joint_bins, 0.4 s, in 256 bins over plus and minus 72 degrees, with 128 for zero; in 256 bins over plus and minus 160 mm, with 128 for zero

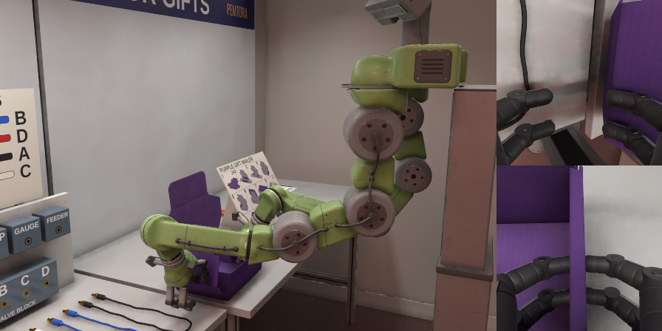R joints -13 -13 35 82 149 87 -105, 567 -109 21, 52 2 -85, 5 -100 0, 4, tips 18 -10 130, 18 10 130, -18 10 130, -18 -11 128. L joints 21 0 55 42 162 135 -153, 520 228 57, 1 -55 -84, 2 -84 55, 50, tips 18 33 132, 18 -33 132, -18 -33 132, -18 33 132. Torso joints 718. Base. Camera -128 1230 635, 43 -88 -20, -90 -44 0

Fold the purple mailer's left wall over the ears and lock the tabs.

128 125 135 124 128 127 128 0 128 128 128 128 128 128 128 128 128 128 128 128 115 126 118 148 131 128 144 102 128 128 128 128 128 128 128 128 128 128 128 128 125 128 128 128
